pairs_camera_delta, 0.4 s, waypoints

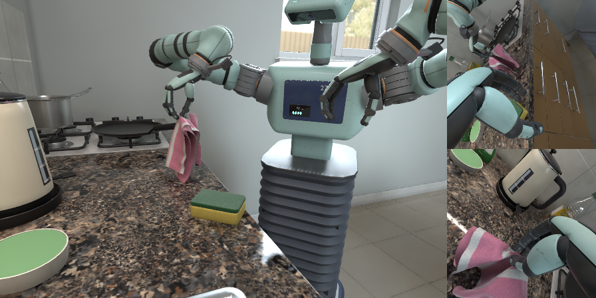R -108 -85 661, -3 96 27, -94 7 -33, 1, tips 13 35 102, 18 48 104, 3 49 104. L 229 -59 488, -9 97 24, 78 22 -58, 45, tips 13 -11 105, 18 -69 105, 3 -68 106. Camera 266, 2 -96 -28

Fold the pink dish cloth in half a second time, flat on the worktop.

R: position x=+3 y=-1 z=+1 rotation rx=+0.2 ry=+0.1 rz=-0.3 grip=-1 thumb thumb_x=+1 thumb_y=+8 thumb_z=-3 index index_x=-1 index_y=-8 index_z=-3 middle middle_x=+0 middle_y=-2 middle_z=-1 | L: position x=+0 y=+0 z=+0 grip=+1 thumb thumb_x=+0 thumb_y=+0 thumb_z=+0 index index_x=+0 index_y=+0 index_z=+0 middle middle_x=+0 middle_y=+0 middle_z=+0
